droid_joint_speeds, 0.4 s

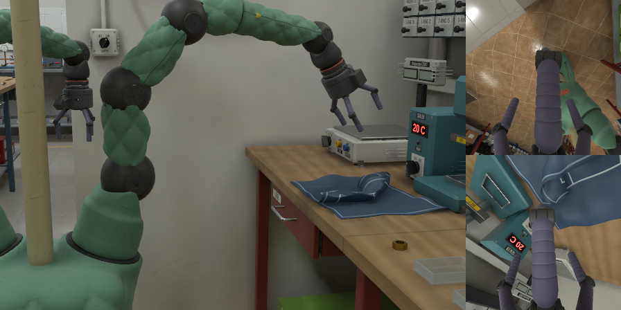R joints 71 -21 31 72 -18 48 113, 149 -766 1060, 2 -53 -85, -3 85 -53, 102. L joints -33 27 11 82 -18 73 40, 493 -49 974, 0 0 -100, 0 -100 0, 102. Torso joints 61. Camera -1183 -184 1269, 96 -18 -21, -18 -98 1

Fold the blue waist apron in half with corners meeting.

[0.13, -0.17, 0.22, 0.28, 0.17, -0.38, -0.30, 0.39, 0.00, 0.00, 0.00, 0.00, 0.00, 0.00, 0.00, 0.00, -0.001]
